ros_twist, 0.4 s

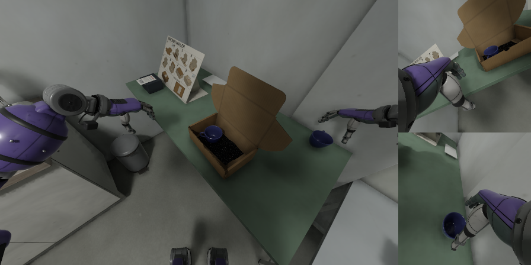R 504 -573 937, 0 0 -100, 98 21 0, 96, tips 15 -12 123, 21 105 124, 4 107 126, -13 106 122. L 485 218 996, 12 -12 -99, -70 70 -17, 73, tips 15 -3 124, 21 -91 125, 4 -91 125, -12 -91 122. Base. Head 0 51. Camera 134 0 1370, 63 0 -77, 0 -100 0

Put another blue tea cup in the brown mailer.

right_twist: {linear: {x: 0.000, y: 0.000, z: -0.063}, angular: {x: 0.00, y: 0.00, z: 0.00}}
right_gripper: {position: 0.096}
right_thumb: {thumb_x: 0.000, thumb_y: 0.000, thumb_z: 0.000}
right_index: {index_x: 0.000, index_y: 0.000, index_z: 0.000}
right_middle: {middle_x: 0.000, middle_y: 0.000, middle_z: 0.000}
right_ring: {ring_x: 0.000, ring_y: 0.000, ring_z: 0.000}
left_twist: {linear: {x: 0.000, y: 0.000, z: 0.000}, angular: {x: 0.00, y: 0.00, z: 0.00}}
left_gripper: {position: 0.073}
left_thumb: {thumb_x: 0.000, thumb_y: 0.000, thumb_z: 0.000}
left_index: {index_x: 0.000, index_y: 0.000, index_z: 0.000}
left_middle: {middle_x: 0.000, middle_y: 0.000, middle_z: 0.000}
left_ring: {ring_x: 0.000, ring_y: 0.000, ring_z: 0.000}
cmd_vel: {linear: {x: 0.000, y: 0.000}, angular: {z: 0.000}}
head: {pan: 0.00, tilt: 0.00}
